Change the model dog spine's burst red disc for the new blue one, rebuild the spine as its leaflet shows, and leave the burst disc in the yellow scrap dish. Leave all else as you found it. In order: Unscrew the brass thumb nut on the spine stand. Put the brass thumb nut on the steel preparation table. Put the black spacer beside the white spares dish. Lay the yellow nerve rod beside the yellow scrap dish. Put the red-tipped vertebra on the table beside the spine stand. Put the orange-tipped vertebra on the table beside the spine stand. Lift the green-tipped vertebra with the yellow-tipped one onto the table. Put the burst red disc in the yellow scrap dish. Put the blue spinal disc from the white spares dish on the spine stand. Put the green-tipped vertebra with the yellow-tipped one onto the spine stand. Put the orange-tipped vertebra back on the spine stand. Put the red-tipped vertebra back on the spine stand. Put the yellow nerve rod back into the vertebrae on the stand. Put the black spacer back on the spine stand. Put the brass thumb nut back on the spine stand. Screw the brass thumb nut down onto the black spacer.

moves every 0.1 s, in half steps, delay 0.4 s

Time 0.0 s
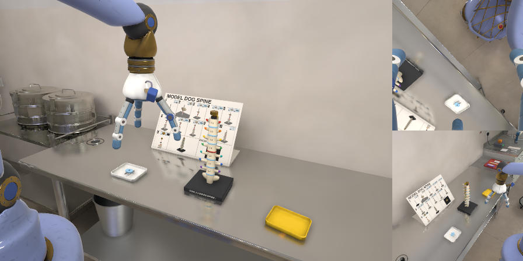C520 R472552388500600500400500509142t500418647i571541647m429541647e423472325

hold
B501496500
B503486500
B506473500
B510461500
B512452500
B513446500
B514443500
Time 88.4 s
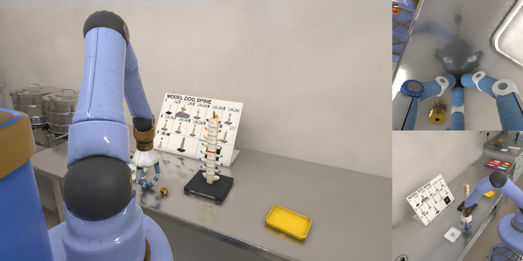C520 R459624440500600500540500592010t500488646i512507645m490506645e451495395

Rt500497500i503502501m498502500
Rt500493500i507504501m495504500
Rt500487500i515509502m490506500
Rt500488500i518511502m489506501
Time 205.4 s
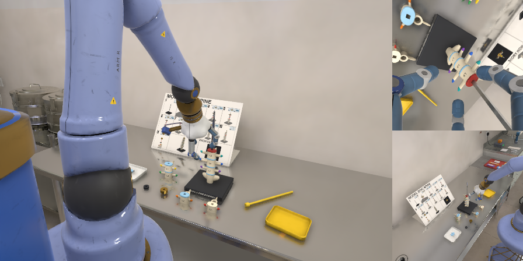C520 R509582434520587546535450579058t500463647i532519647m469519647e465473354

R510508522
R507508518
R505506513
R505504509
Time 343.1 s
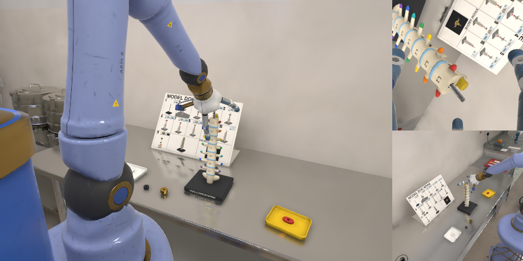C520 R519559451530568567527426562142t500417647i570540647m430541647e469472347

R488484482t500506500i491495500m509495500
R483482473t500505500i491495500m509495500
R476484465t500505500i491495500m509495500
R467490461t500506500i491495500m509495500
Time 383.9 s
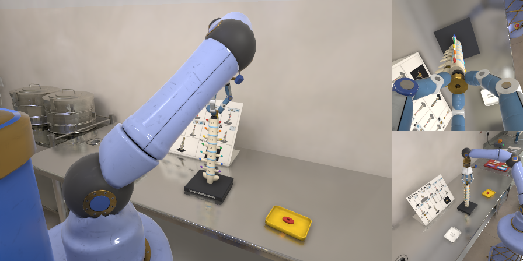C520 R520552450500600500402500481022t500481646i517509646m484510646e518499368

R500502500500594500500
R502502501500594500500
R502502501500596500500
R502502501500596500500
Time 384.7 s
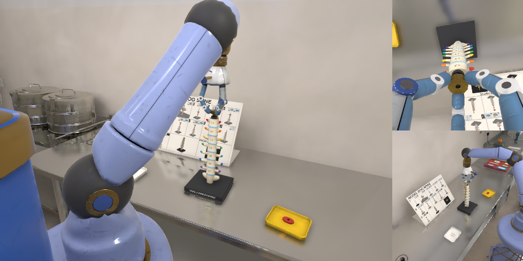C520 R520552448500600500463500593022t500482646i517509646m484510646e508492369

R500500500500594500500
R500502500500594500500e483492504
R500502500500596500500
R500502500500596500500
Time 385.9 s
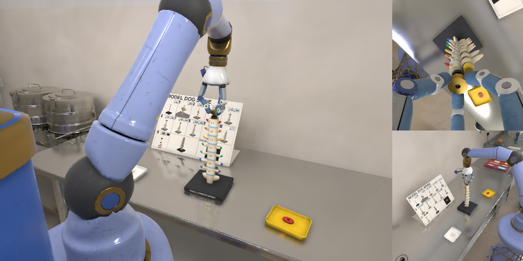C520 R518552449500600500599500488022t500481646i517509646m484510646e497486371

R501502498500582500500
R501500498500564500500
R501500498500544500500
R501500498498522499500
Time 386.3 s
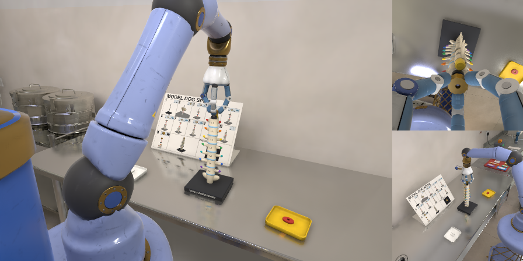C520 R518552450500600500570500428022t500481646i517509646m484510646e493485372

hold
R501500498500500500500
hold
hold
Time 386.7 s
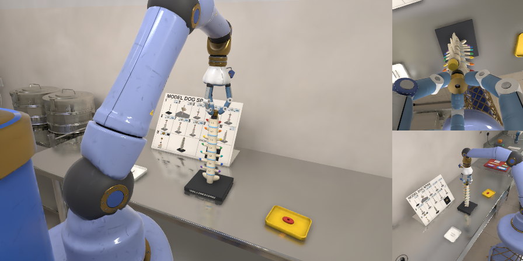C520 R518552450500600500535500406022t500481646i517509646m484509646e491484372

Rt500510496i488494495m511494495
R498500499t500503499i496498499m504498499
Rt500499500i501500500m499500500
Rt500499500i501501500m499500500
Rt500499499i501501499m499501499
Rt500498500i502501500m498501500
Rt500494500i505503500m494503500
Rt500493500i506504500m493504500
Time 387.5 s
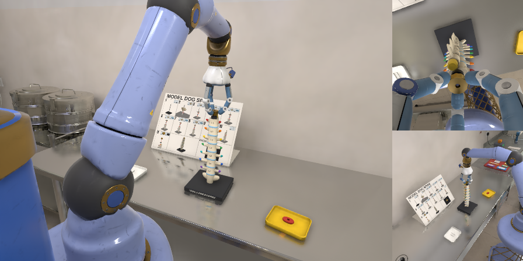C520 R518552450500600500534500406025t500479647i518510646m483510647e491484373

hold
Rm497502500
R500500500500498500500
R500498500500484500500
R500498500500464500500
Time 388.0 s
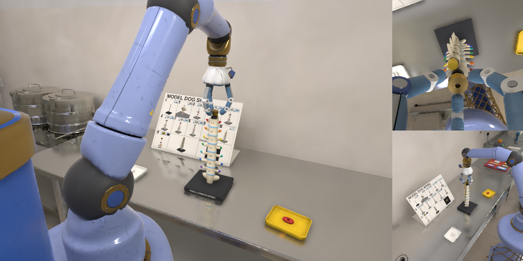C520 R518552450500600500534500406038t500472646i524513646m477513646e491484373

R502498501500436500500
R502498501500414500500e518504495
R502498501500400500500
R501498498500394500500
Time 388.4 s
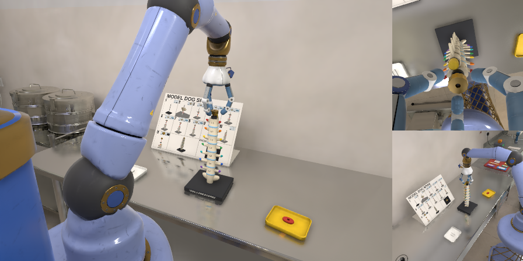C520 R518552450500600500541500409042t500471646i525514646m475514646e491484372

R500500500500390500500
R500502500500390500500e522508494
R500500500500392500500
R500500500500390500500
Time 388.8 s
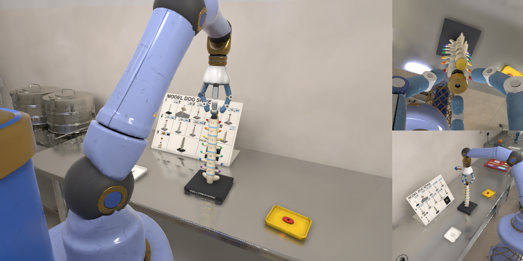C520 R518552449500600500591500459042t500471646i525514646m475514646e495485371

R500500500500390500500
R500502500500390500500e524510495
R501500498500390500500
R501500498500390500500
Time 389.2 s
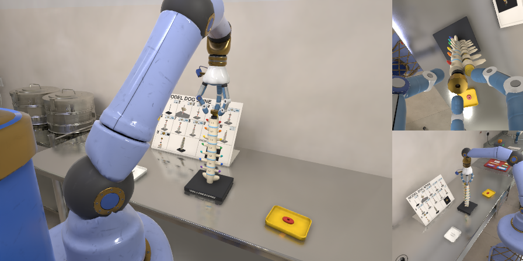C520 R518552449501600500593499536042t500471646i525514646m475514646e498486370

R500500500500392500500
R499500502498390499500e527516499
R502500501498392499500
R502500501499392502500
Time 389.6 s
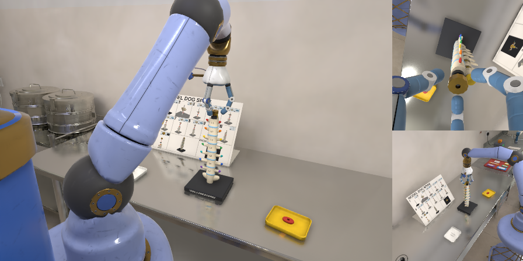C520 R519552448500600501548499588042t500471646i525514646m475514646e502488369

R500498500499390502500
R500498500500392500500e527518499
R500500500501392498500
R500502500500390500500
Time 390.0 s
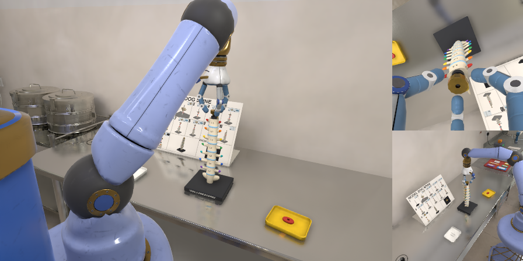C520 R519552448500600500462499593042t500471646i525514646m475514646e508491368

R500500500500390500500e528524501
R500498500500392500500
R501500498500392500500
R500500500500392500500
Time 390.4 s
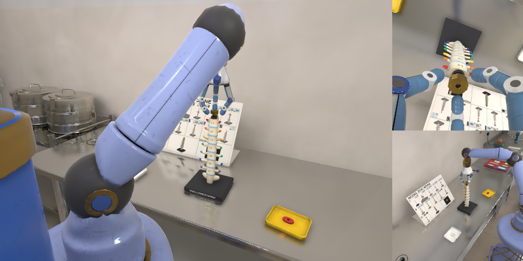C520 R520552449500600500412500547042t500471646i525514646m475514646e512494368

R500500500500392500500e524526504
R500500500500392500500
R500502500500396500500
R500500500501402498500
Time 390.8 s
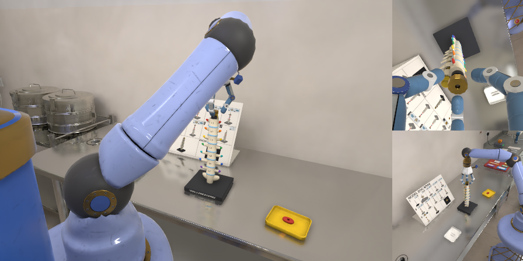C520 R520552449499600500404499470042t500471646i525514646m475514646e517499368

R500500500500424500500e515520505
R499500497500448500500
R500502500500472500500
hold
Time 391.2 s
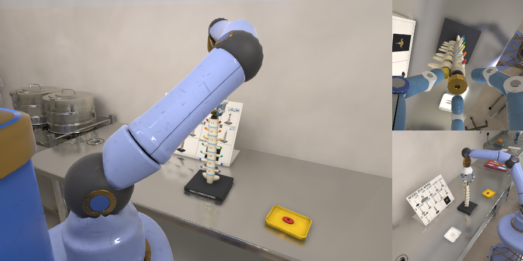C520 R519552450500600500452499412042t500471646i525514646m475514646e522504369

hold
hold
Rt500504500i497498500m504498500
hold
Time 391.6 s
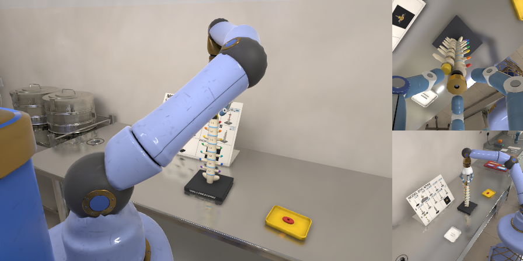C520 R519552450500600500483500401042t500471646i525514646m475514646e524506370

Rt500504500i497498500
Rt500504500i496498500m504498500
Rt500504500
Rt500504500i496498500m504498500
Rt500504500i497498500m504498500
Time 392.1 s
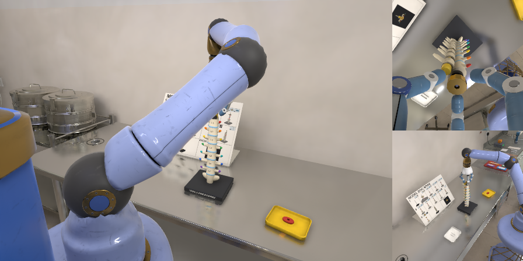C520 R519552450500600500483500401037t500474646i523513646m477513646e524507370

Rt500499500i497498500m504498500
Ri496498500m499500500
hold
Rt500504499i497499499m505497498
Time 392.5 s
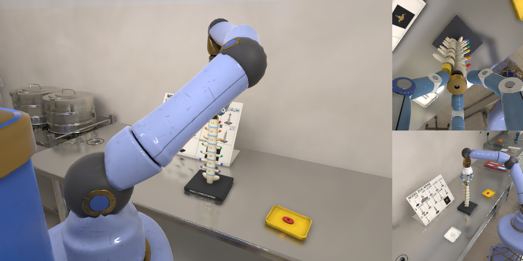C520 R519552450500600500483500402028t500479646i520511646m481511646e524507370

Rt500508498i493496496m511494496
Rt500507498m509495497
Rt500507498i492496496m510494496
R500498500500502500500t500508496i489494494m512493494
R500498500500512500500i490494495
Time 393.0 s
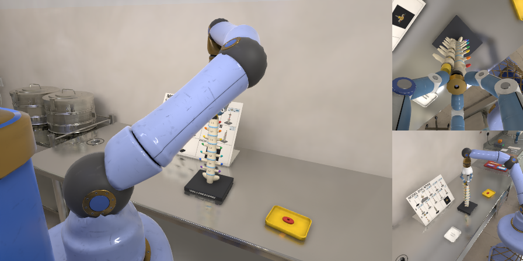C520 R519552450500600500483500402025t500479646i516509646m482510647e524507370

R500498500500526500500
R501498498500546500500t500508497i489495495m511492494
R500498500500562500500
R500498500500578500500e488486497
R500498500500588500500t500509496m512492493
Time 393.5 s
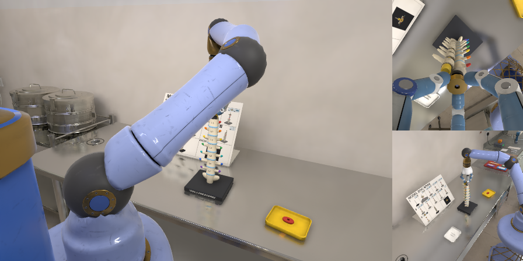C520 R519552450500600500477500403023t500480646i516509646m484510647e524506370

R500498500500592500500t500510496i487494494m514491493
R500498500500592500500t500511495i486492492m516490491
R500498500500592500500t500512495i485492492e481482498
R500498500500594500500
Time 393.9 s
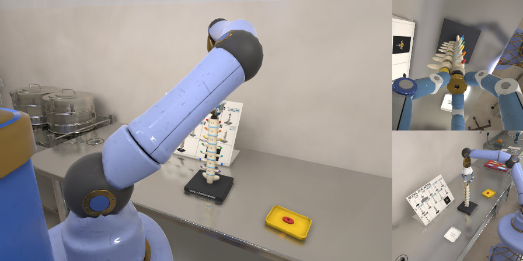C520 R519552450500600500435499424023t500480646i516509646m483510646e522503369

R500498500500592500500
R502496501500592500500
R502498501500592500500e482484501
R502498501500594500500
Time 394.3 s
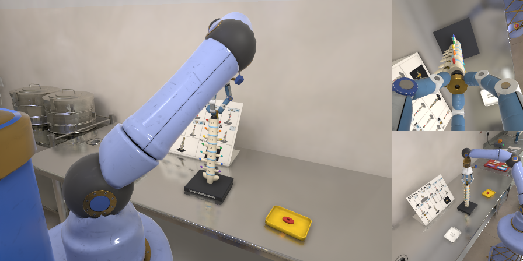C520 R520552449499600500402499481022t500481646i516509646m484510646e518499368

R500498500500594500500
R500498500500594500500
R500498500500592500500e481488503
R500498500500592500500
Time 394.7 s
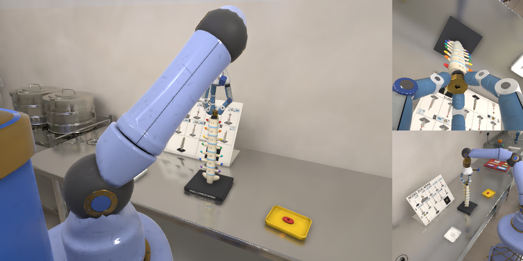C520 R520552449499600500411499546022t500481646i516509646m484511646e513495368

R500498500500592500500i484493492m515489491
R500498500500592500500
R500498500500594500500
R500498500500594500500e484490502
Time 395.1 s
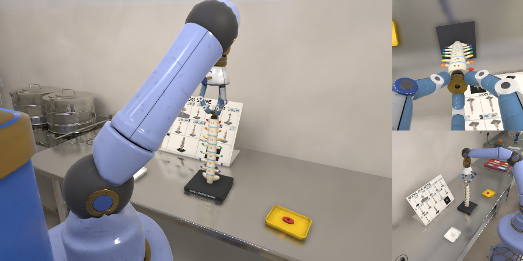C520 R519552448500600500460499592022t500481646i516509646m484510646e509492368

R501498498500592500500
R501498498500592500500
R501498498500594500500
R501498498500592500500
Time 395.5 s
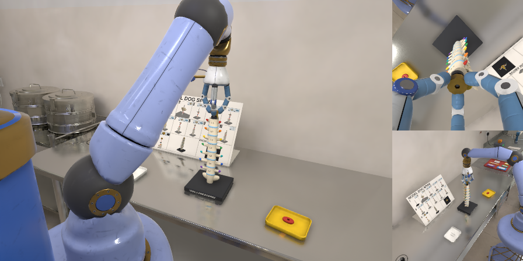C520 R519552448500600500526500596022t500481646i516509646m484510646e504489369

R501498498500592500500e486494503
R498498499500594500500
R498498499500594500500
R498498499500592500500
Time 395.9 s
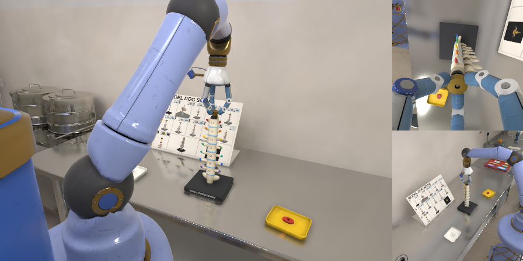C520 R518552449500600500580500559022t500481646i516509646m484510646e500487370

R500498500500594500500
R500498500500594500500e489498504
R500498500500592500500
R498500499500592500500
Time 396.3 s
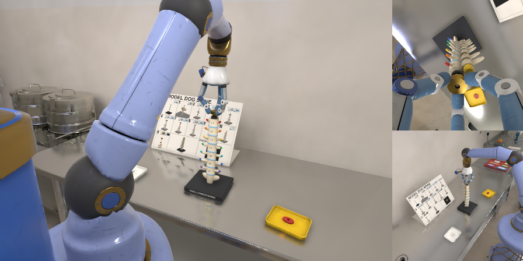C520 R518552449500600500599500488022t500481646i516510646m484510646e496486371

R498500499498592499500
R498498499498592499500t501511494m516491491
R498498499500582500500
R498498499501572498500e494496499
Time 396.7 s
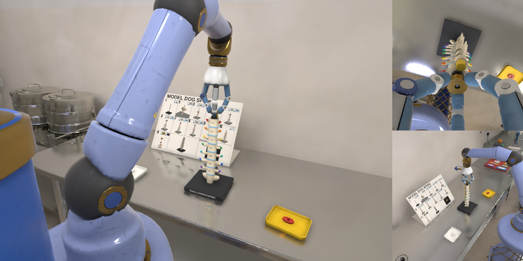C520 R518552450500600500576500435022t500481646i516510646m484510646e494485372

R498500499500554500500
R497500501500538500500
R497498501500520500500t501509496i487495494m513491493
Rt501511496i486494493m515491492
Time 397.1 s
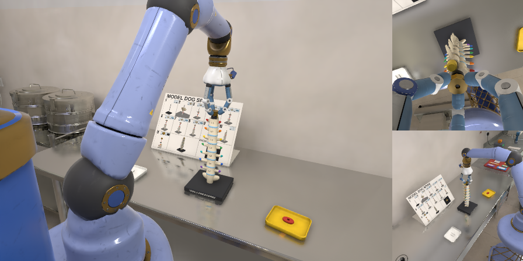C520 R519553450500600500523500403022t500481646i516509646m484510646e491485373

Rt501511495i484493492m516490491
Rt501511495
Rt501509496i488495494m512492494
R500498500t500503499i496498498m504497498
